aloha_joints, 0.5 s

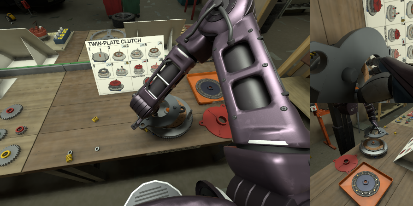R joints 115 13 -138 126 62 -75 93, 421 -112 974, -8 -57 -82, 96 16 -21, 81, tips 41 11 104, 20 108 94, -3 101 105, -12 93 102, -33 104 71. Torso joints 721. Base. Head -13 52. Camera 127 -19 1435, 60 -14 -79, -23 -97 0
[2.006, 0.231, -2.412, 2.202, 1.078, -1.311, 1.631, 1.00, 0.041, 0.011, 0.104, 0.020, 0.108, 0.094, -0.003, 0.101, 0.105, -0.012, 0.093, 0.102, -0.033, 0.104, 0.071, 0.721, 0.000, 0.000, 0.000, -0.231, 0.907]

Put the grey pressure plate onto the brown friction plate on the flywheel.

[2.014, 0.280, -2.420, 2.155, 1.147, -1.329, 1.648, 1.00, 0.049, -0.024, 0.089, 0.020, 0.107, 0.094, -0.011, 0.116, 0.094, -0.022, 0.110, 0.092, -0.033, 0.104, 0.072, 0.721, 0.000, 0.000, 0.000, -0.231, 0.907]
